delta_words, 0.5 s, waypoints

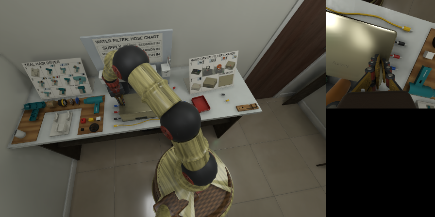R -299 859 562, -1 100 0, -89 -1 -45, 4. Head -32 59. Camera 987, 0 86 51, 100 0 0

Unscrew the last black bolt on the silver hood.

R right 2 down 2 away 1 ccw 3 open 15
